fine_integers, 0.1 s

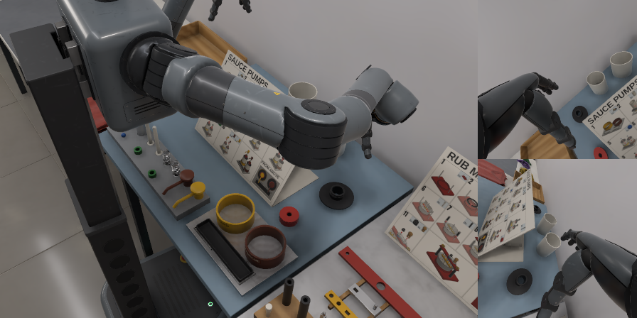R 540 -285 1138, 0 0 -100, 45 89 0, 96, tips 17 -34 109, 31 127 109, 6 130 108, -20 129 106. L 439 235 1253, 0 0 -100, -100 0 0, 96, tips 17 13 122, 29 -106 123, 6 -107 125, -18 -107 121. Base. Camera -138 -875 1967, 32 59 -74, 88 -48 0
53958,-28474,113807,-7292,-30553,-36,9600,1650,-3361,10885,3143,12657,10894,560,12976,10846,-2030,12890,10586,43873,23507,125331,-22209,22206,-2,9600,1687,1276,12192,2906,-10602,12347,560,-10694,12458,-1799,-10701,12100,0,0,0

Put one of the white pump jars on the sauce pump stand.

56561,-25230,112391,-5818,-30865,-36,9600,1650,-3261,10885,3143,12657,10994,560,12876,10946,-2030,12690,10686,44000,23562,125268,-22221,22209,5,9600,1687,1276,12192,2906,-10602,12347,560,-10694,12458,-1799,-10701,12100,-6,0,-1
